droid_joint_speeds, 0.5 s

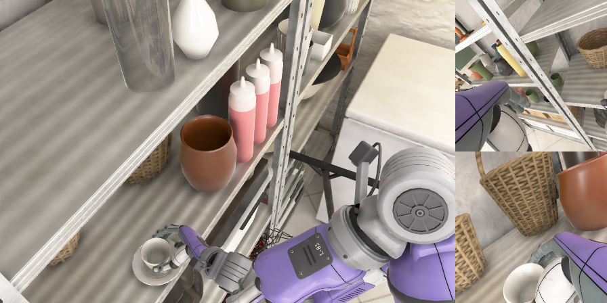R joints 58 0 2 112 -47 -96 90, 572 -343 1171, 81 -18 -56, -21 -98 0, 59, tips 15 10 124, 24 86 126, 6 82 125, -10 43 56. L joints 163 -6 -71 38 87 -114 46, 417 -49 1529, 0 0 -100, -100 0 0, 96, tips 15 12 123, 21 -106 124, 4 -106 125, -13 -107 122. Torso joints 484. Camera 529 129 2024, -16 -64 -75, -97 26 -1

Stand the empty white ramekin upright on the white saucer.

[-0.06, 0.08, -0.06, 0.00, 0.07, -0.03, 0.10, 0.54, 0.000, 0.000, 0.000, 0.000, 0.000, 0.000, 0.000, 0.000, 0.000, 0.000, 0.000, 0.000, 0.00, 0.00, 0.00, 0.00, 0.00, 0.00, 0.00, 0.00, 0.000, 0.000, 0.000, 0.000, 0.000, 0.000, 0.000, 0.000, 0.000, 0.000, 0.000, 0.000, 0.000]
